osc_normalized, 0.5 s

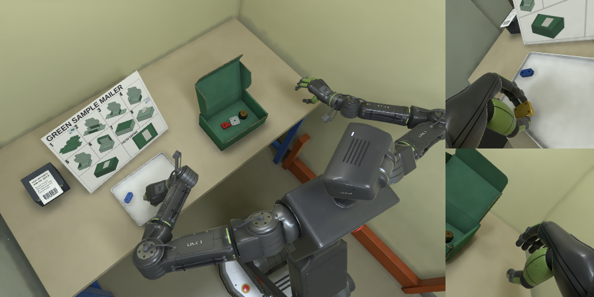R 475 -286 189, 51 11 -85, 83 19 52, 45, tips 15 17 125, 21 77 125, 4 77 125, -13 77 121, -27 80 110. L 381 418 57, 0 4 -100, -31 -95 -4, 23, tips 15 -25 124, 24 -62 125, 6 -63 125, -10 -41 57, -22 -41 52. Base. Camera -31 475 1280, 35 -28 -89, -48 -87 8

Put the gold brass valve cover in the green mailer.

[0.000, 0.000, 0.000, 0.000, 0.000, 0.000, 0.05, 0.000, 0.000, 0.000, 0.000, 0.000, 0.000, 0.000, 0.000, 0.000, 0.000, 0.000, 0.000, 0.000, 0.000, 0.000, 0.002, 0.000, 0.076, 0.000, 0.000, 0.000, 0.83, 0.000, 0.000, 0.000, 0.000, 0.000, 0.000, 0.000, 0.000, 0.000, -0.006, -0.005, -0.003, 0.000, 0.000, 0.000, 0.000, 0.000, 0.000]
